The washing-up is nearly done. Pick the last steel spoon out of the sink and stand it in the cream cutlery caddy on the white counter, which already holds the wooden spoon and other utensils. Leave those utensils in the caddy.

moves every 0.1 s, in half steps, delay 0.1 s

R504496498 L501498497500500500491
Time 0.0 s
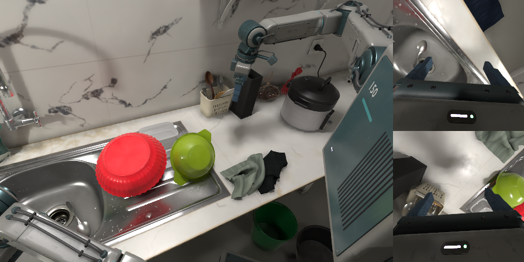C542 R547623446500600500470500405110e633557471 L415660306500600500470500405110e499626280

L502498504
L500500511501504502482
L499502529503508503500
L497506545505512507491
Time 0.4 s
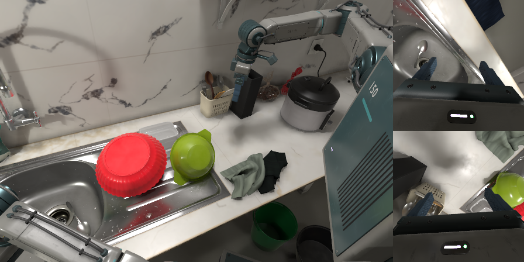C542 R547623446500600500470500405110e633558471 L415660307500600500469500405092e499626280

L492510566506518508500
L490512582506522510491
L488516598507526512500
L488516607508530514491
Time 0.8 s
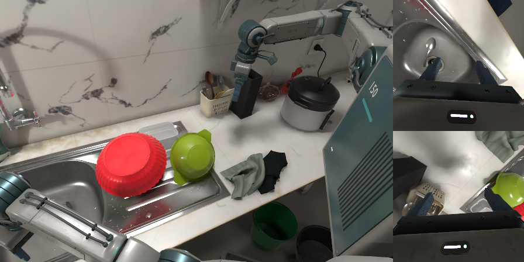C542 R547623446500600500470500405110e633558471 L414662319495600503459501409074e500624286

L488518613509532516500
L487516616511532517491
R506496498 L487516611511532515500
L488514607511530515491
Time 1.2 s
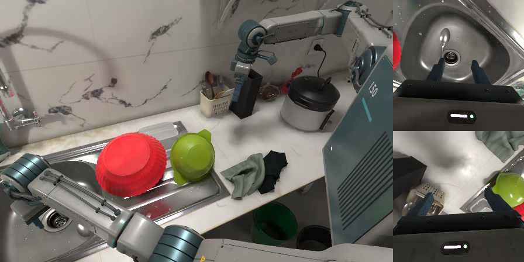C542 R547623446500600500470500405110e633558471 L411666338488599510444501417056e501620295

L487512596508526514500
L490512582507522512491
L493510563506518508500
L497506545505514507500
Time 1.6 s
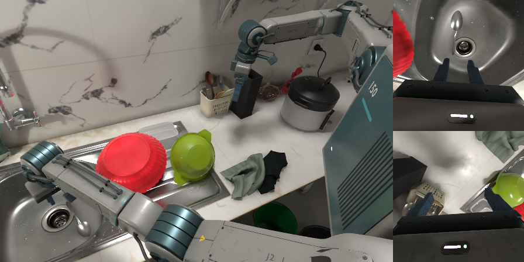C542 R547623446500600500470500405110e633557471 L409668353483597516432500427038e499614302

L500502526
L500498511
hold
hold
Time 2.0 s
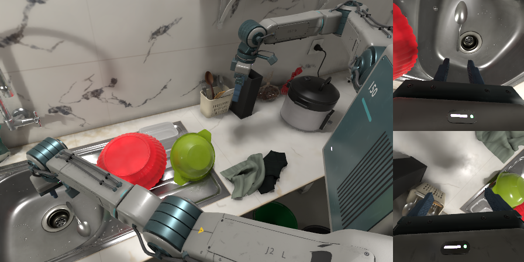C542 R547623446500600500470500405110e633557471 L409669358482597518429500430038e498610305

hold
hold
hold
L504494494
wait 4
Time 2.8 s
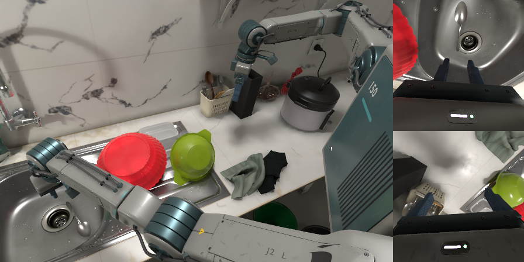C542 R547623446500600500470500405110e633557471 L409669358482597518429500430038e499611304

R504500498 L501500497
R504508498e500512500 L501508497e496506500
R504522498e500526500 L501522497e496520500
R504540498e500542500 L503540497e496538500
R504554498e502558499 L501554497e496546500
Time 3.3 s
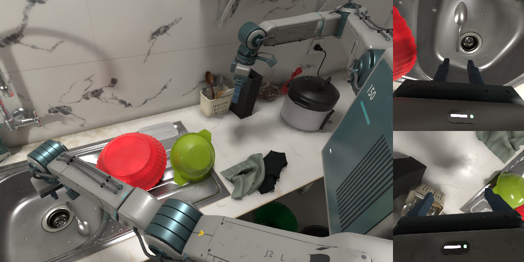C542 R547626446500600500470500405110e633559471 L409671358482597518429500430038e498612304

R504566498e502574499 L501566497e496550500
R504566498e502576499 L501566497e496552500
R504560498e502568499 L501560497e496554500
R504556498e500562500 L503556497e498554501
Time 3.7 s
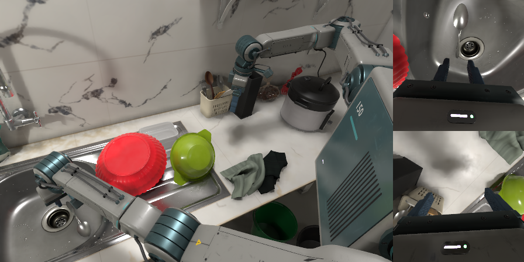C542 R547637446500600500470500405110e634570471 L409683358482597518429500430038e498621304

R503552497e500558500 L503552497e498554501
R503554497e500558500 L503554497e498554501
R504556498e500562500 L502556499e496552502
R504556498e500562500 L502556499e496552502
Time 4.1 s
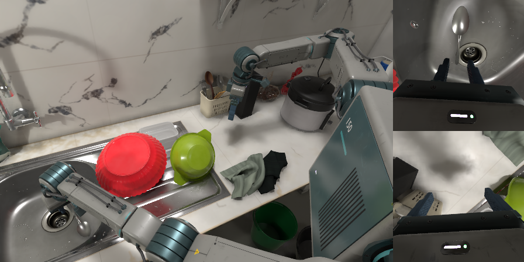C542 R547646446500600500470500405110e634579471 L409692358482597518429500430038e498631304

R504556498e500562500 L502556499e496552502
R504550498e500554500 L501550497e498554501
R504540498e498542501 L503540497e498552501
R504524498 L503524497e498536501
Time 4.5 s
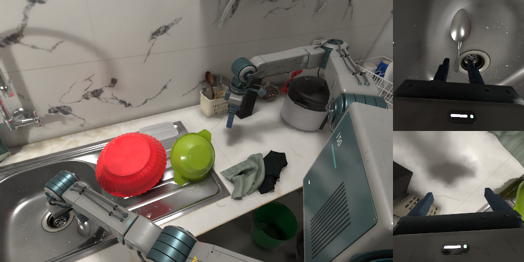C542 R547656446500600500470500405110e634589471 L409702358482597518429500430038e498641304

hold
hold
hold
hold
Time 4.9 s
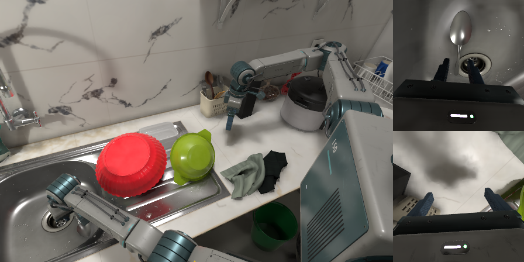C542 R547658446500600500470500405110e633592471 L409704358482597518429500430038e499646304

R504498498
hold
L501498497500500500497
L501502497
L501504497
L501508497500500500497
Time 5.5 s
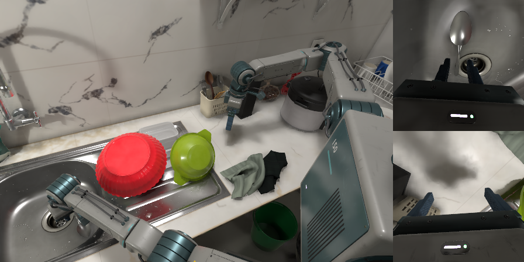C542 R547658446500600500470500405110e633592471 L409704358482597518429500430035e498646304

L502510499
L501512497
L501512497502500499497
L501512497
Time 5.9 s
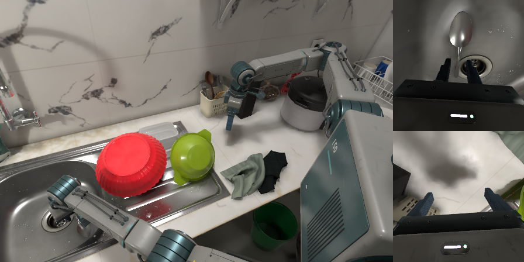C542 R547658446500600500470500405110e633592471 L409706358482597518429500430029e498645304

L502512499
L502512499
L504512498500500500497
L503510497
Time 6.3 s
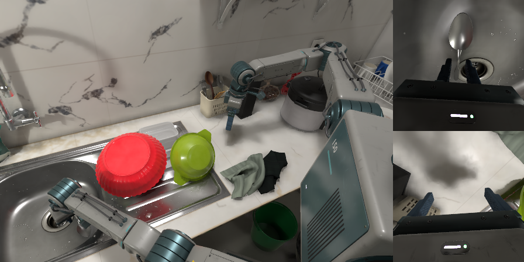C542 R547658446500600500470500405110e633592471 L409709358483597519429501430026e497645304

L503508497
L503506497
hold
hold
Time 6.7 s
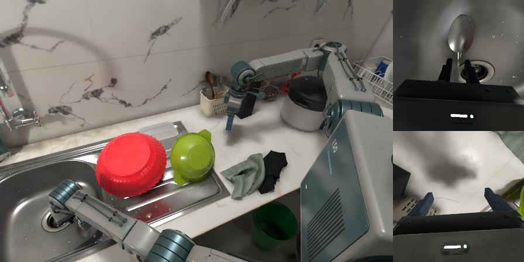C542 R547658446500600500470500405110e633592471 L409711358483597519429501430026e497644304

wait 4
L504496498
hold
hold
L502496499
hold
hold
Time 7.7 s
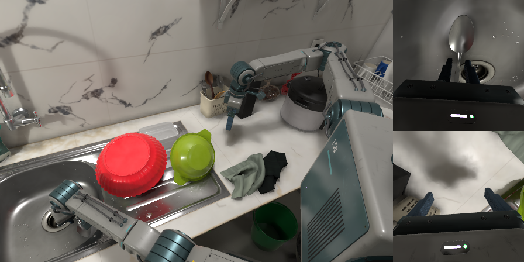C542 R547658446500600500470500405110e633592471 L409711358483597519429501430026e497645304

L501496497501500502494
hold
L503498497500500500494
L504498498500500500500
